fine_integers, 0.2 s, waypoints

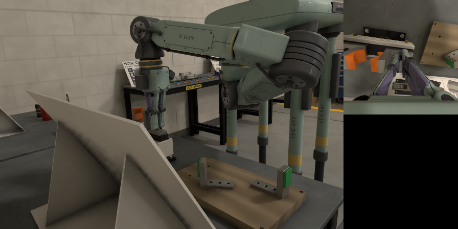R 567 -36 131, 0 0 -100, -17 99 0, 4. Base. Camera 934 523 315, -59 -77 -24, -78 62 -7
56703,-3631,13075,-2651,31270,13,449,0,0,0

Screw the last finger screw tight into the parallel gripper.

56610,-3592,13075,3984,31128,2,1,-13,7,0
